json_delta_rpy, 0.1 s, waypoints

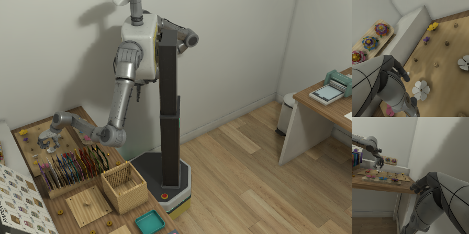R 162 -140 58, 32 54 -78, 87 16 47, 104, tips 9 -10 133, 25 112 135, 6 113 135, -11 113 131. L 541 356 46, -1 7 -100, -99 -11 0, 25, tips 15 -22 122, 17 -79 123, 7 -47 80, -11 -43 71. Base. Camera -226 1709 1349, 3 -79 -62, -100 -4 0

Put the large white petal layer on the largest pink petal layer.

{"right": {"position": {"x": 0.4, "y": -0.9, "z": -0.2}, "rotation": {"roll": 0.4, "pitch": -0.5, "yaw": 0.6}, "thumb": {"thumb_x": 0.0, "thumb_y": 0.2, "thumb_z": 0.0}, "index": {"index_x": 0.1, "index_y": -0.1, "index_z": 0.0}, "middle": {"middle_x": 0.1, "middle_y": -0.1, "middle_z": 0.0}, "ring": {"ring_x": 0.0, "ring_y": -0.1, "ring_z": 0.0}}, "left": {"position": {"x": -1.7, "y": 3.0, "z": -13.1}, "thumb": {"thumb_x": 0.3, "thumb_y": 0.1, "thumb_z": 0.0}, "index": {"index_x": 0.0, "index_y": 0.1, "index_z": 0.0}, "middle": {"middle_x": 0.0, "middle_y": 0.0, "middle_z": 0.1}, "ring": {"ring_x": 0.0, "ring_y": -0.2, "ring_z": -0.3}}}
